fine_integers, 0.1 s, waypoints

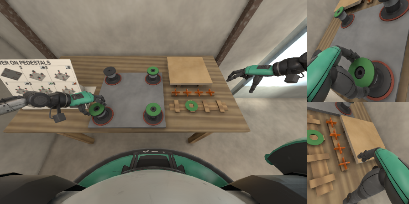R 463 -465 156, 0 0 -100, 71 70 0, 96, tips 15 -12 123, 24 106 124, 6 106 126, -10 40 66, -21 39 59. L 350 307 94, 1 0 -100, -70 71 -1, 73, tips 15 -7 124, 23 -97 127, 6 -95 125, -10 -43 56, -22 -42 51. Base. Head 0 55. Camera 96 0 576, 52 0 -85, 0 -100 0
46325,-46546,15568,-12064,-28994,-43,9600,1495,-1234,12296,2362,10612,12414,618,10642,12566,-1000,3997,6584,-2129,3923,5941,35033,30725,9450,-11937,28984,-98,7342,1497,-733,12448,2329,-9685,12681,598,-9464,12530,-988,-4298,5560,-2172,-4162,5064,0,0,0,-5,9594

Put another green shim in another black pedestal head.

46345,-46516,15588,-12076,-29015,-70,9600,1498,-1152,12340,2360,10629,12408,615,10660,12563,-1011,3988,6519,-2115,3932,5943,35016,30757,9190,-11962,29087,24,5967,1496,-829,12448,2328,-9781,12682,598,-9353,12525,-1003,-4279,5563,-2135,-4162,5070,7,-11,2,27,9589
